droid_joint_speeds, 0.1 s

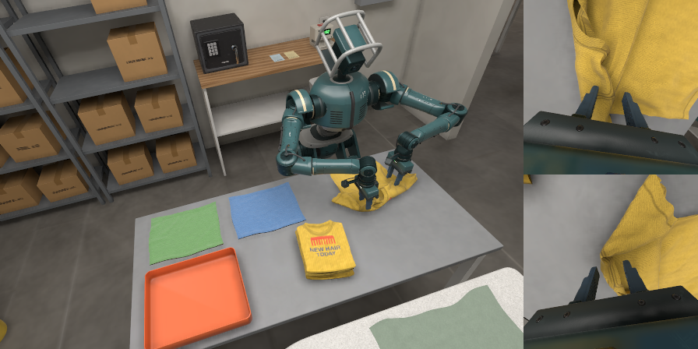R joints 79 30 -83 96 -97 87 -23, 466 -80 848, 0 11 -99, -100 2 0, 44. L joints 79 40 -86 117 -98 86 -10, 386 104 846, 0 -10 -100, -100 -5 0, 43. Torso joints 320. Base. Camera 1179 -643 1818, -72 14 -68, 27 96 -9

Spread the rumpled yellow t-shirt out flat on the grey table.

[-0.06, -0.04, -0.04, -0.04, -0.06, -0.07, 0.00, 0.60, -0.07, -0.02, -0.05, -0.05, -0.09, -0.06, -0.03, 0.60, 0.000, 0.000, 0.000, 0.00]
